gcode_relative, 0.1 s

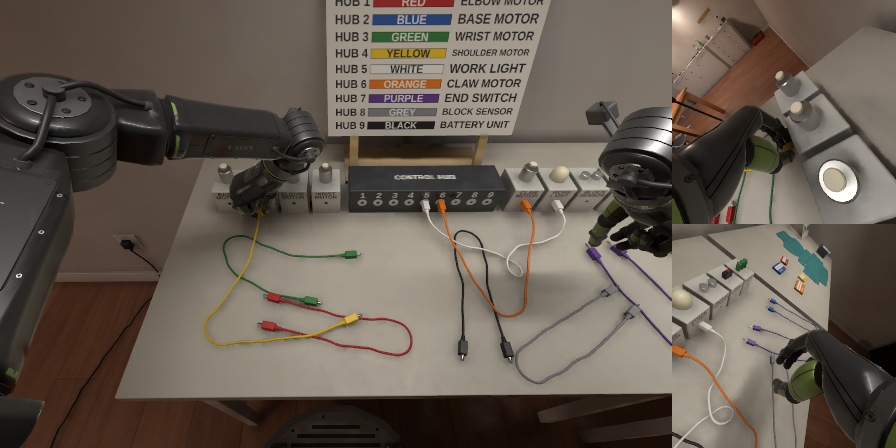R 383 -432 144, 3 1 -100, 0 -100 -1, 22, tips 15 28 124, 24 65 125, 6 66 125, -10 41 66, -21 39 59. L 531 160 44, 2 0 -100, 2 -100 0, 7, tips 16 -36 124, 23 -58 126, 6 -58 125, -10 -43 56, -22 -42 50. Base. Head 0 52. Camera 97 -2 550, 62 0 -79, 0 -100 0

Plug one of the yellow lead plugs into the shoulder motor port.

T1 G91 G1 X0.0 Y0.0 Z0.0 A0.0 B0.0 C0.0 S22.4
T2 G91 G1 X0.0 Y0.0 Z0.0 A0.0 B0.0 C0.0 S0.0
T2 M100 (thumb) 1.0 -2.0 -2.0
T2 M100 (index) 0.0 1.1 -1.0
T2 M100 (middle) -0.2 1.0 -0.9
